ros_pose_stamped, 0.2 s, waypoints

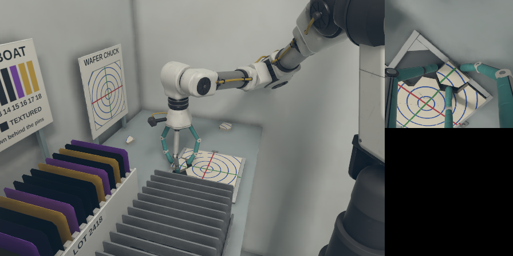R 326 -413 821, 0 0 -100, -33 -95 0, 53, tips 0 -32 199, 28 17 199, -29 16 199. Base. Camera 458 304 1337, -21 -86 -47, -97 23 1
pose: {position: {x: 0.3264, y: -0.4135, z: 0.8208}, orientation: {x: 0.986, y: -0.166, z: -0.001, w: 0.002}}
gripper: {position: 0.0526}
thumb: {thumb_x: 0.0000, thumb_y: -0.0324, thumb_z: 0.1987}
index: {index_x: 0.0280, index_y: 0.0170, index_z: 0.1992}
middle: {middle_x: -0.0286, middle_y: 0.0163, middle_z: 0.1989}
base: {forward: 0.0000, left: 0.0000, turn_left: 0.000}

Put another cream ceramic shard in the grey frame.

pose: {position: {x: 0.3261, y: -0.4143, z: 0.8217}, orientation: {x: 0.977, y: -0.208, z: -0.040, w: 0.033}}
gripper: {position: 0.0530}
thumb: {thumb_x: 0.0000, thumb_y: -0.0332, thumb_z: 0.1995}
index: {index_x: 0.0282, index_y: 0.0169, index_z: 0.1996}
middle: {middle_x: -0.0280, middle_y: 0.0162, middle_z: 0.1990}
base: {forward: -0.0001, left: -0.0001, turn_left: 0.000}
